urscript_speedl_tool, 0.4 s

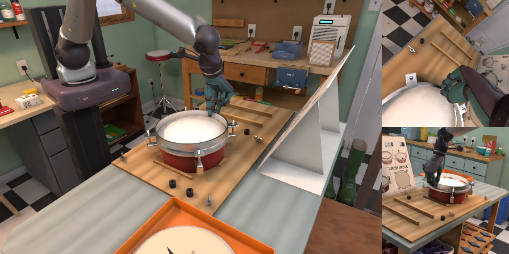R 49 367 725, -18 94 -28, 58 34 74, 0, tips 15 42 123, 21 52 124, 6 54 125, -10 43 56, -22 42 51. Base. Camera 469, -2 50 87, 100 5 0

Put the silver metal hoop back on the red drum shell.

speedl(in_tool([0.003, 0.007, 0.019, -0.02, 0.00, 0.00]), a=5)
rq_move(255)
set_thumb([0.000, 0.000, 0.000])
set_index([0.000, 0.000, 0.000])
set_middle([0.000, 0.000, 0.000])
set_ring([0.000, 0.000, 0.000])
set_little([0.000, 0.000, 0.000])
set_base([0.000, 0.000, 0.000])
